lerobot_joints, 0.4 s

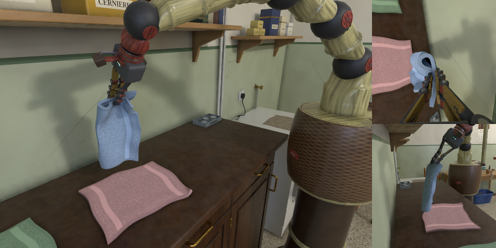R joints -19 50 9 49 137 -64 -1, 897 119 316, 40 -51 -76, 46 -61 65, 6. Torso joints 468. Camera 736 820 493, -7 -93 -36, -100 8 -1
{"j1.pos": -19.0, "j2.pos": 49.8, "j3.pos": 9.3, "j4.pos": 48.9, "j5.pos": 137.1, "j6.pos": -63.9, "j7.pos": -1.4, "grip.pos": 4, "t1.pos": 467.9}

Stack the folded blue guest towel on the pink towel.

{"j1.pos": -18.4, "j2.pos": 49.6, "j3.pos": 8.7, "j4.pos": 49.3, "j5.pos": 139.7, "j6.pos": -63.9, "j7.pos": -7.3, "grip.pos": 4, "t1.pos": 467.9}
